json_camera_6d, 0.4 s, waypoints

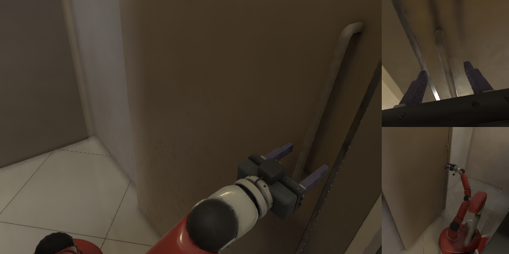R 212 63 547, 80 -40 44, -59 -48 64, 66. Camera 1363, 4 -82 -57
{"arm": {"position": [0.212, 0.063, 0.547], "rotation": [0.043, 0.780, 0.624, -0.593, -0.483, 0.644], "gripper": 0.066}}

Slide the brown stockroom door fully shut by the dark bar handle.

{"arm": {"position": [0.151, 0.088, 0.517], "rotation": [0.042, 0.783, 0.621, -0.598, -0.478, 0.643], "gripper": 0.110}}
